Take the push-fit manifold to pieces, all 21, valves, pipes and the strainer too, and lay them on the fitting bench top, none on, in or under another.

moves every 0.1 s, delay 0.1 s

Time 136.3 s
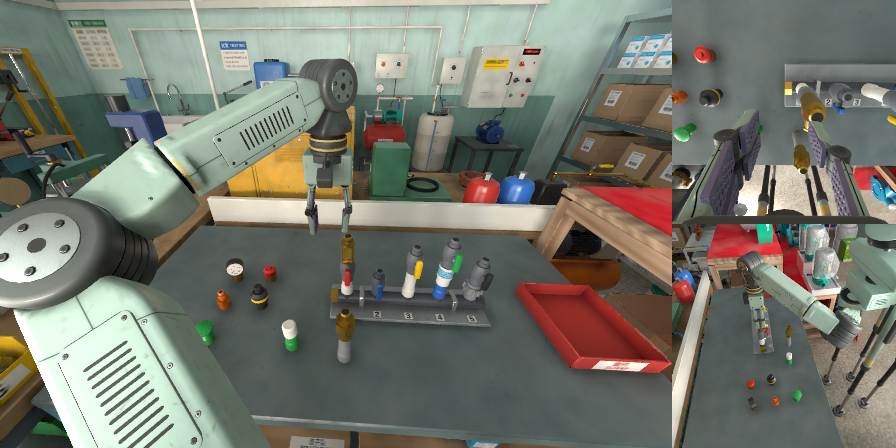C532 R497564356500600500600500494050e439536296

R517515501
R510519500
R504520500
R501519501
R500517500
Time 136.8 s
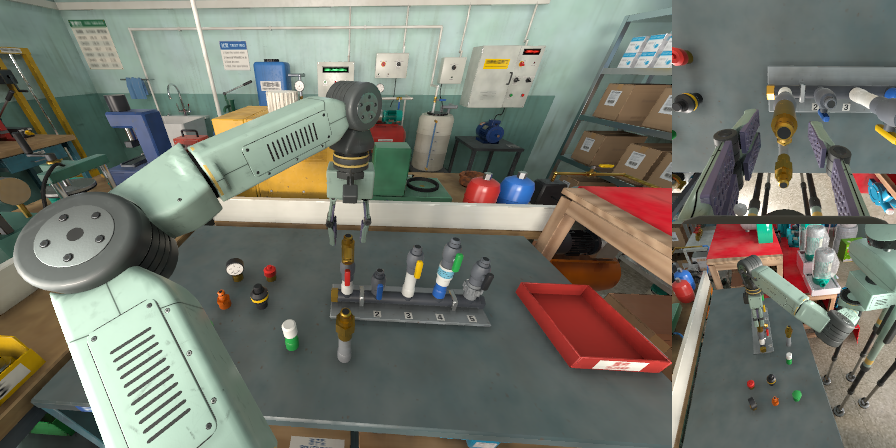C532 R505572357500600500600500494050e441537300

R500515499
R501513499
R501511500
R501509500
R501506499
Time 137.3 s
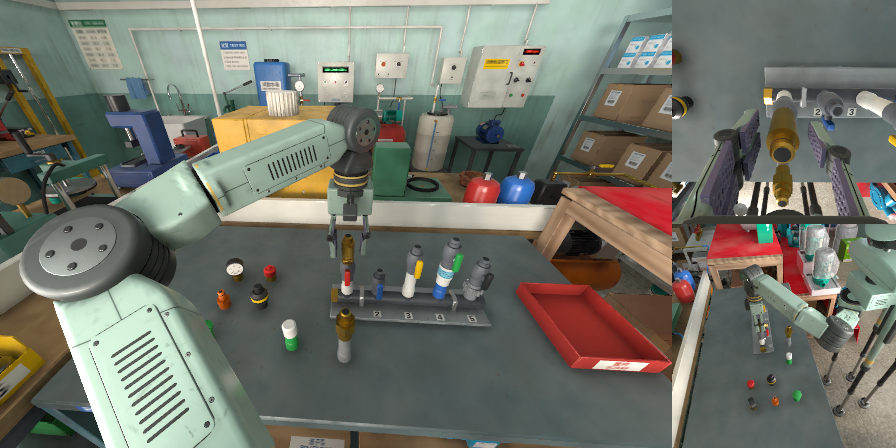C532 R506580357500600500600500494050e439541300

R500503499
R500501500
hold
hold
R499500500500501500467
hold
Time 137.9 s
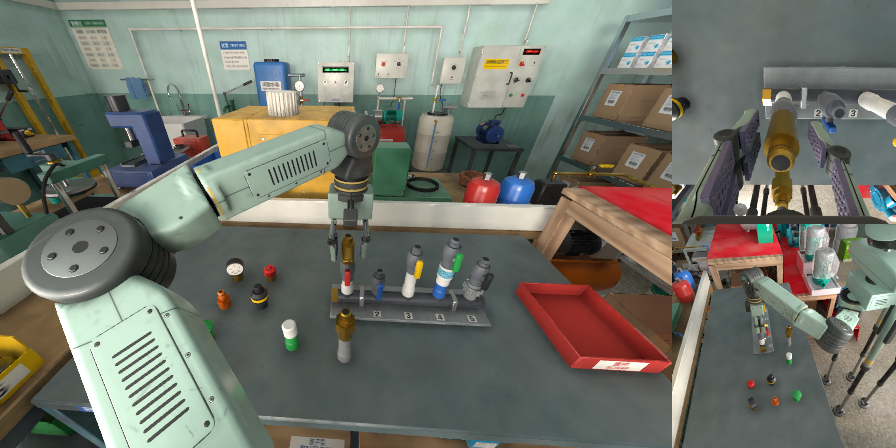C532 R506582357500600500600500494050e438542300

R499500501
hold
R500500500
hold
hold
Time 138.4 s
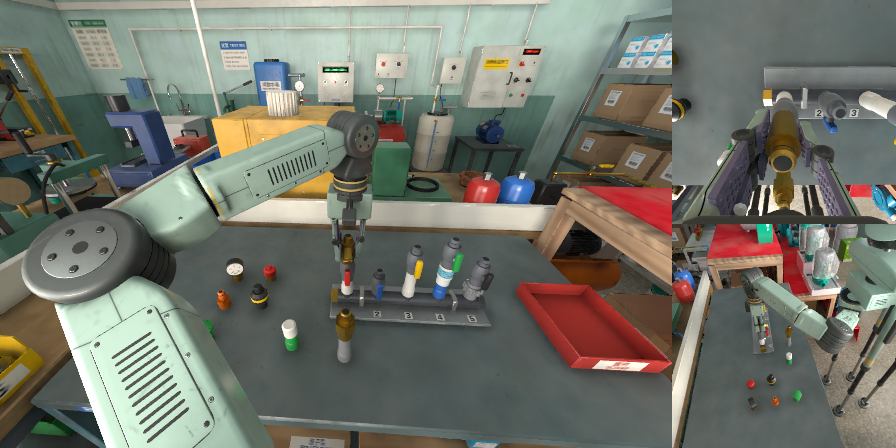C532 R505582357500600500600500493028e438542301

hold
hold
R499499500
R499498500
R499498500500500500500
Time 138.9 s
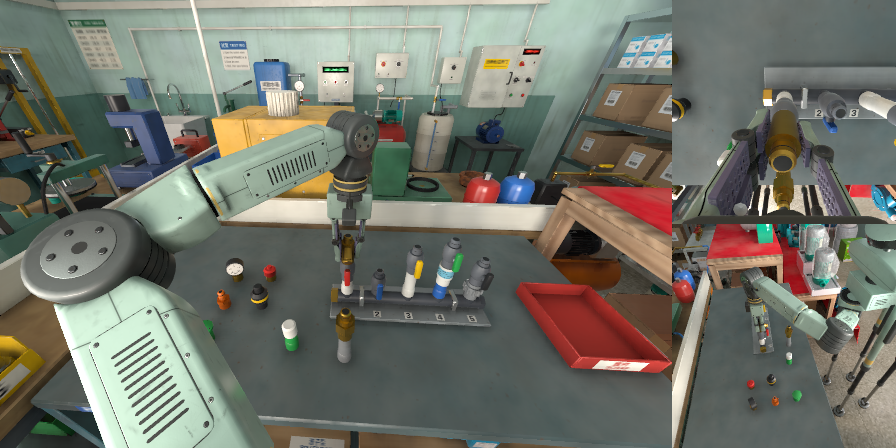C532 R505582357500600500600500493027e438542300

hold
hold
R499497500
hold
hold
R499496500
R499496501
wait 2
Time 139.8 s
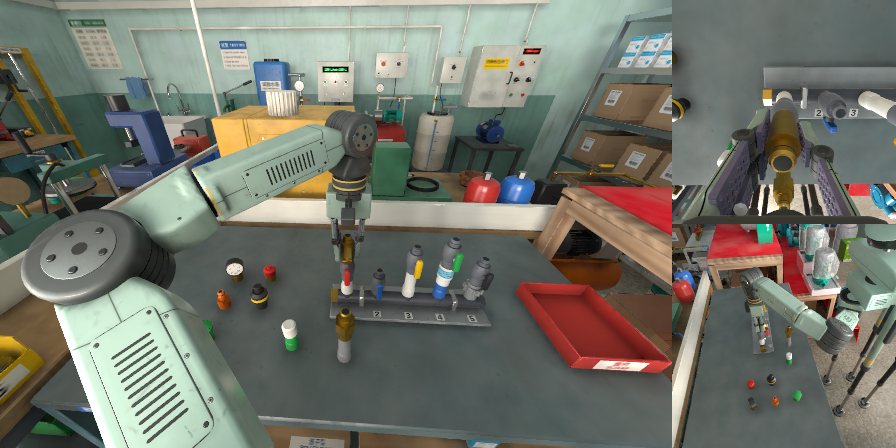C532 R505582357501600499600499493027e438542300

R499495500
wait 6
R499494500
hold
hold
hold
hold
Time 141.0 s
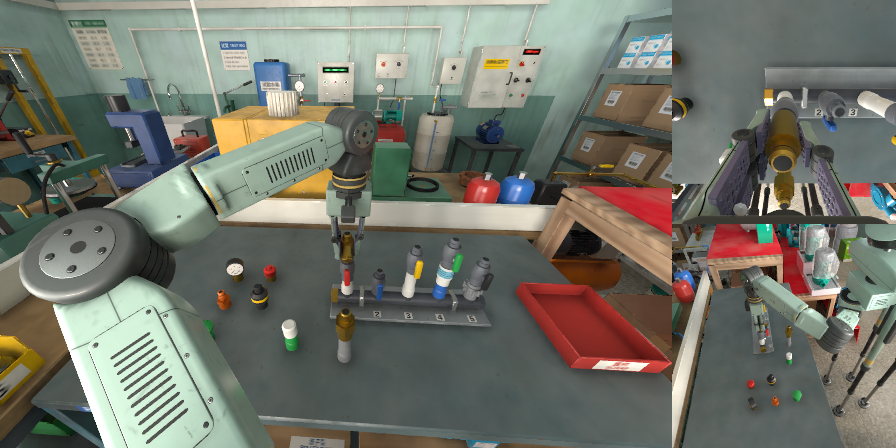C532 R505581357500600500600500493027e438542300

R500498500
R500496500
R500494500
R500493500
R500492500
R500491499
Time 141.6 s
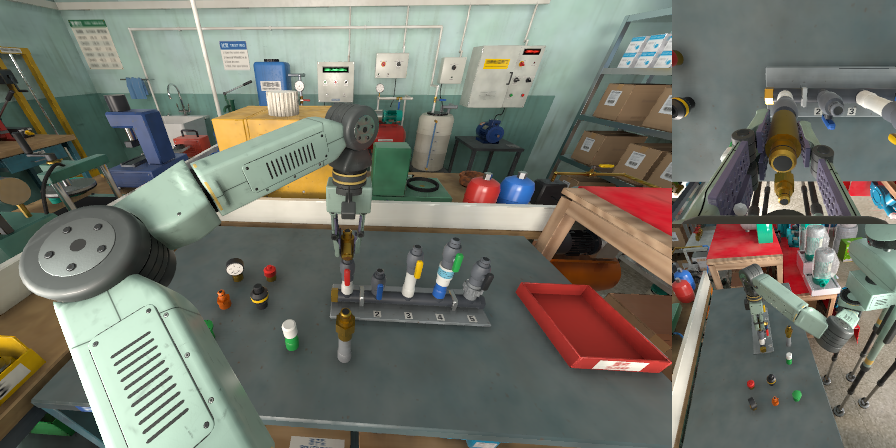C532 R505579357500600500600500493027e439541300

hold
R500497500
Re501497498
hold
hold
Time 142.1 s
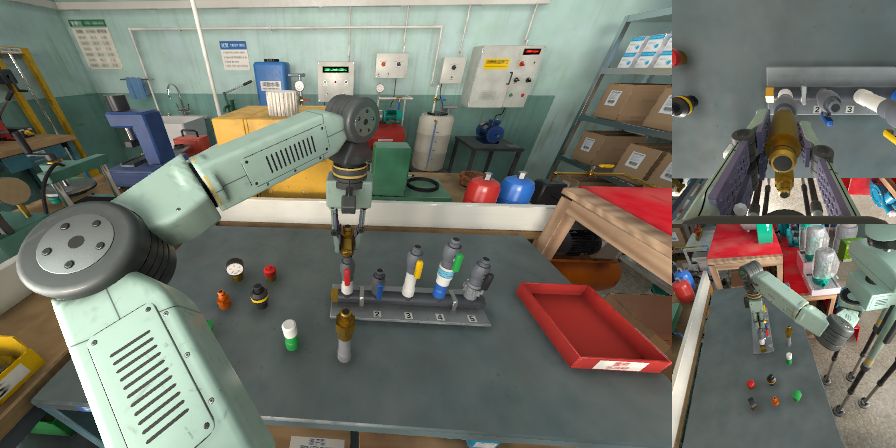C532 R505576357500600500600500493027e439539300

R499495500
R498491502
R494492507
R489496515
R483502522
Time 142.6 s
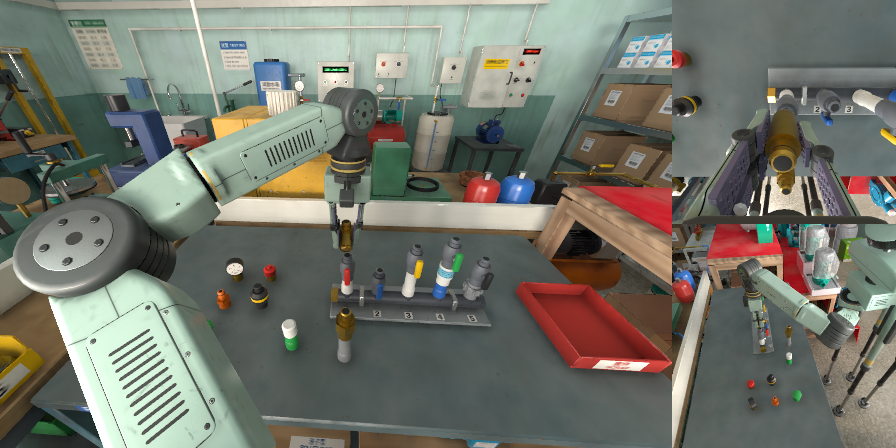C532 R504573358500600500600500493027e440538300

R478506528500499500500
R475509532500498500500
R473511535501497500500
R473516535501496501500
R473521534501495501500
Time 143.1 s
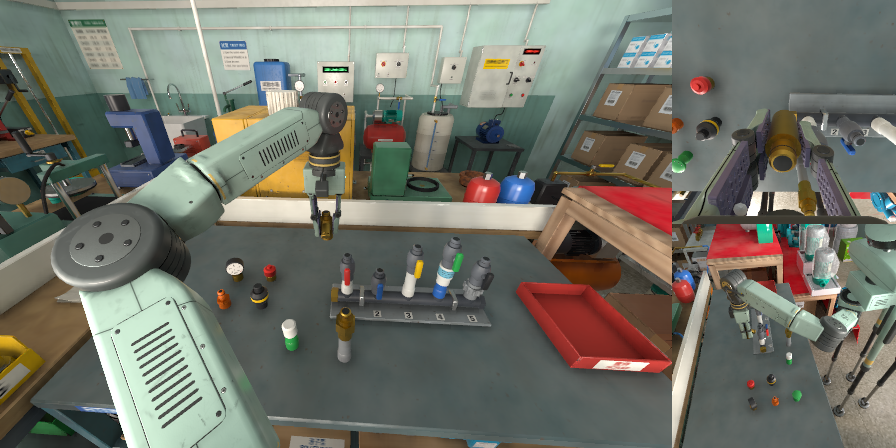C532 R492577374501600499600499496027e441543304

R476527532501495501500
R479533529501495500500
R483535523501496500500
R485533518
R490531513501499501500
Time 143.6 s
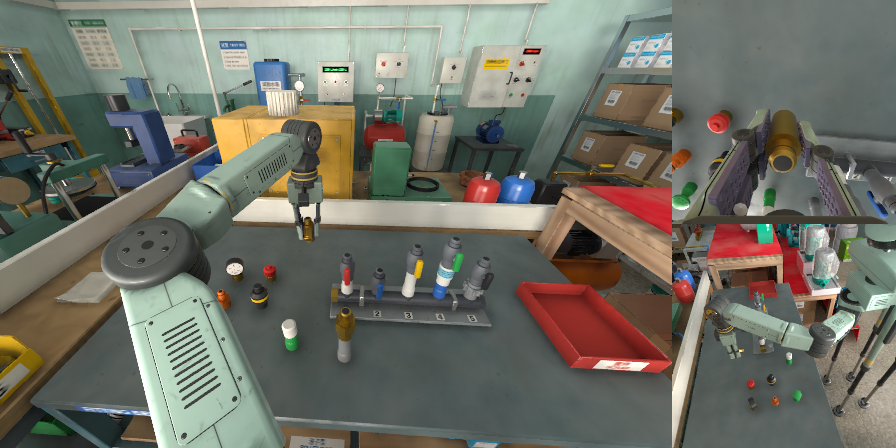C532 R479593390501600499600499505027e443552310

R494529508
R497527505500499500500
R498523503
R499519501
R499515500
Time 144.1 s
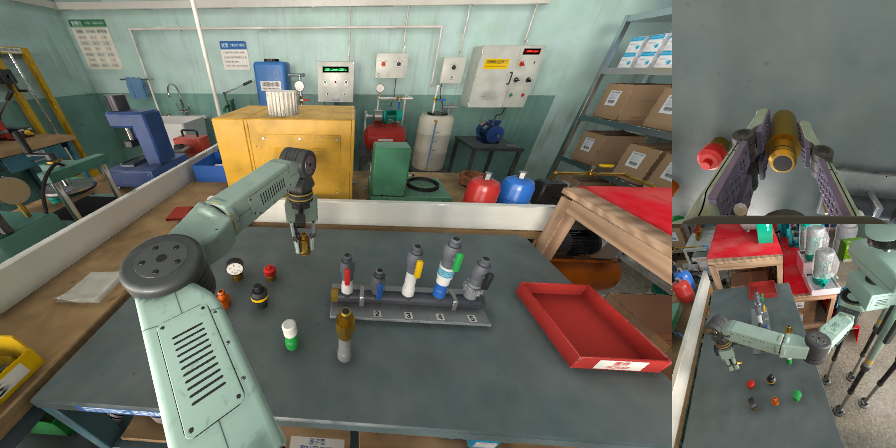C532 R476608395500600499600500506027e442560312

R499512500
R500508500
R500504500
hold
hold
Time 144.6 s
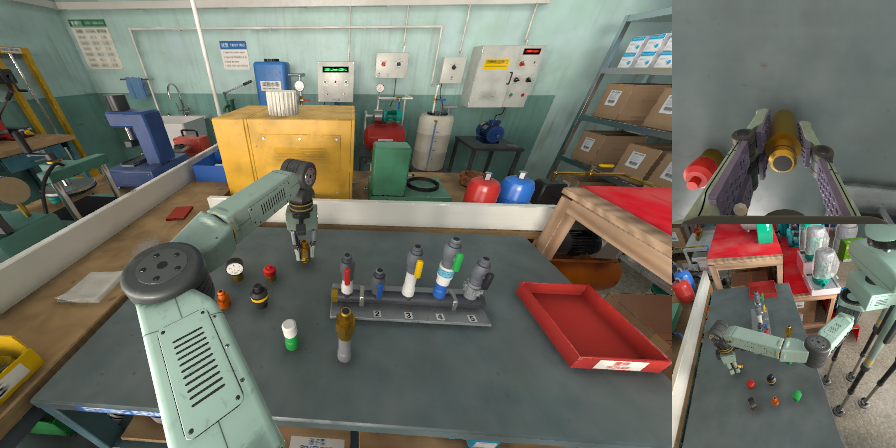C532 R476614395500600500600500506027e441563312

hold
R501500500
R501502500
hold
R500502500
R501502500
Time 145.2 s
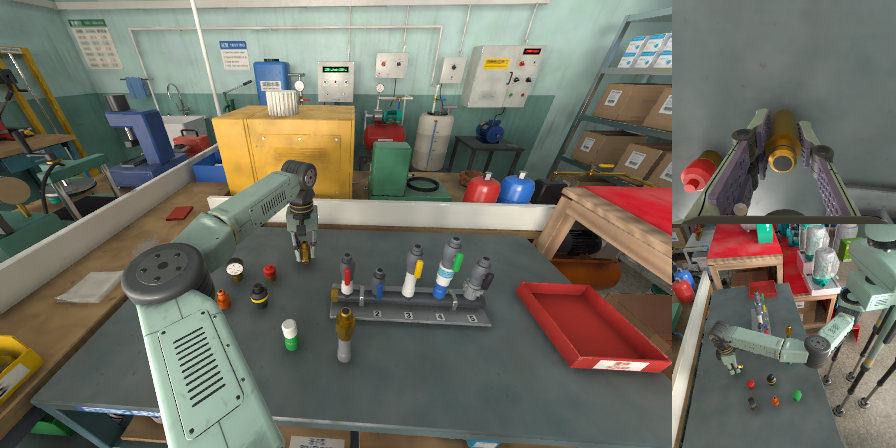C532 R476615395500600500600500507027e441563312

R501502500
R501502499
R500502499
R499502500
R500502501
